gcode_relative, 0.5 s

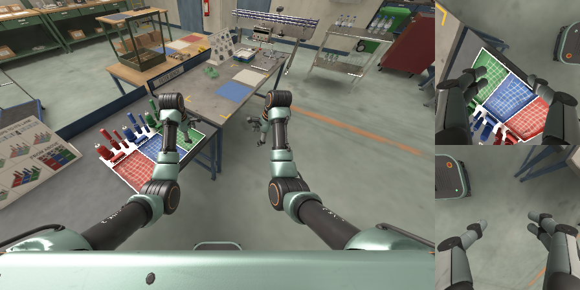R 601 -202 233, 14 7 -99, 99 0 14, 70, tips 0 -44 146, 12 42 147, -12 42 146. L 621 129 234, 24 -12 -96, -97 0 -25, 69, tips 0 44 145, 12 -43 147, -12 -42 147. Base. Head 0 52. Camera 127 -5 775, 61 0 -79, 0 -100 0

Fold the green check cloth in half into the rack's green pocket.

T1 G91 G1 X1.2 Y2.2 Z-0.3 A0.0 B0.0 C0.0 S70.2
T2 G91 G1 X1.2 Y2.2 Z-1.0 A0.0 B0.0 C0.0 S69.3
M100 (base) -3.5 -6.0 0.1
